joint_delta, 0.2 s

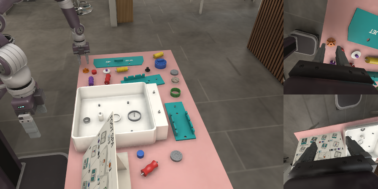R joints 27 -4 31 113 0 38 -27, 328 -323 1104, 3 -1 -100, 0 100 -1, 94. L joints 33 51 27 87 -1 15 -118, 386 405 850, 0 0 -100, 100 8 0, 36. Torso joints 805. Base. Camera 583 -845 1637, 10 75 -66, 99 -13 0

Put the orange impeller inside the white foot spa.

R474488491508497527529500 L500505501497500496501500 B500500500
